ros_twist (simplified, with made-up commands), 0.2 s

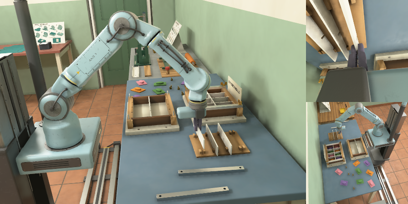R 606 -85 73, 0 0 -100, -100 -1 0, 3. Base. Camera 409 -1046 603, 3 92 -39, 100 -6 -7

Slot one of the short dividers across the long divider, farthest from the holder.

twist: {linear: {x: -0.060, y: 0.110, z: 0.127}, angular: {x: 0.00, y: 0.00, z: 0.48}}
gripper: {position: 0.000}
cmd_vel: {linear: {x: 0.000, y: 0.000}, angular: {z: 0.00}}
